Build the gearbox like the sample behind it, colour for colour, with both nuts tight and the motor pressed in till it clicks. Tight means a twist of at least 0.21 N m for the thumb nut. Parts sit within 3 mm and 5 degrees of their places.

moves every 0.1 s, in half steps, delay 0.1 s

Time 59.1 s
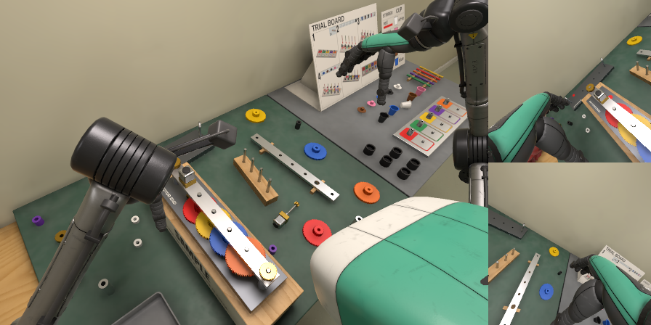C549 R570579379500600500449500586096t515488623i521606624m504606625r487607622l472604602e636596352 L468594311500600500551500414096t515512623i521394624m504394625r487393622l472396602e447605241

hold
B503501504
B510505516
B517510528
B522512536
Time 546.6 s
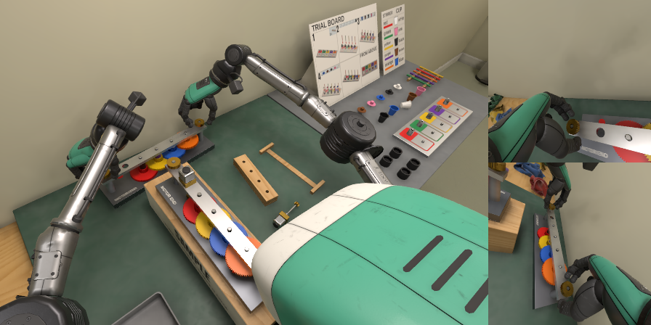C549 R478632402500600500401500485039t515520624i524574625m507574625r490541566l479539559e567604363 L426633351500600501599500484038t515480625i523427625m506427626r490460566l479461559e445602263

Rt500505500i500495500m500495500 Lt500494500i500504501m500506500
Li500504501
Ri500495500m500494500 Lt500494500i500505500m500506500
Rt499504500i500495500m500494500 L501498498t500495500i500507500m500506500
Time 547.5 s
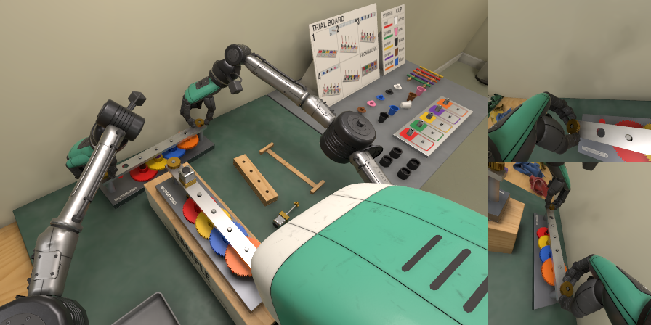C549 R477632403500600500401500485023t515527625i524564626m507565626r490541566l479539559e567604363 L426632351500600500599500484022t515473625i524435626m506437626r490460566l479461559e445602263

Rt501511497i499495498m499491498r500500497l500500497 Lt502481494i499510497m500508497l501500497
R502500501500508500500i499496498l501500497 L500498500500510500500r500500497
R502498501500524500500t501512497i499495498r500500497 L500498500500528500500r500500497l501499497
R503498500500542500500r500500497l501501498 L500498500500548500500t501482495r500500497
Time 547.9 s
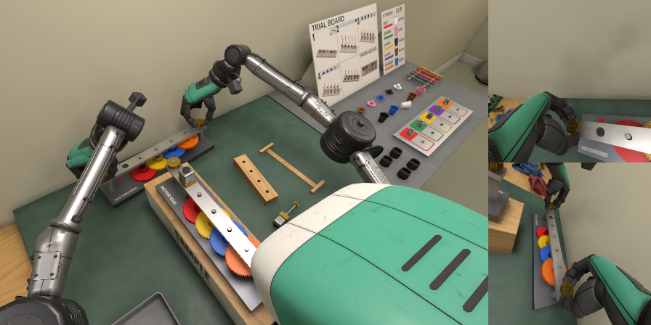C549 R477633403500600500401500487020t515528624i524563625m506564626r490541564l479539557e568604364 L426633351500600500598500481019t515471624i524436625m506438625r490460563l479461557e445602262

R503500500500558500500t501512497i499494498l500500498e549480510 L500498500500564500500r500500497l500500498
R501500498500572500500t501514496i498493498m500492497r500500497l500500498 L502498501500578500500r500500497l500500498
R501498498500582500500t501515496i498492498r500500497l500500498 L503498500501590498500
R500500500500588500500t501516495i498491497m500491496l500501498 L503500500501598498500r500499497l500499498
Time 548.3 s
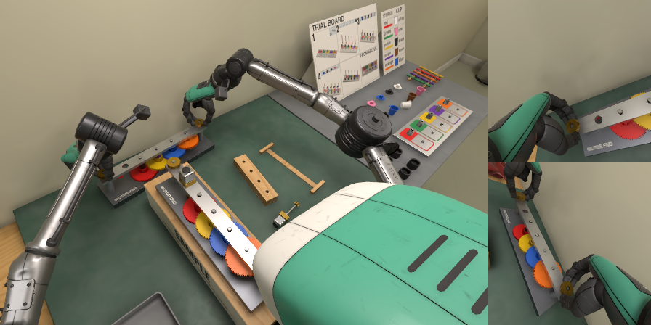C549 R478632403500600500404500529020t515529624i524564625m506564626r490541561l479540555e577601365 L426633351500600499580500439019t515471624i524437625m506437625r490460560l479461554e440604253

R500500500501590498500r500501497l500501498e484458484 L503498500501602498500
R502500501501592498500l500501498 L503498500501602498500
R502498501500592500500 L503498500500600500500t502484495r499499499l500499499
R502498501500586500500e442478470 L503498500500594500500e510506537
